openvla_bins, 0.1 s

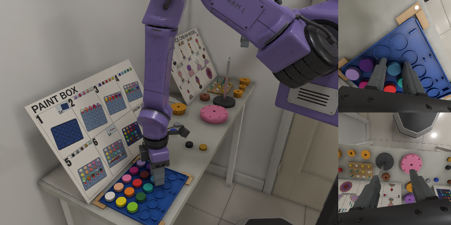R 292 -274 962, 0 87 50, -23 49 -84, 60. L -35 188 737, 0 86 50, 29 48 -83, 34. Base. Camera 1335, 0 -87 -50

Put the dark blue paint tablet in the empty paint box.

128 128 128 128 128 128 162 129 122 128 128 128 128 91 128 128 128
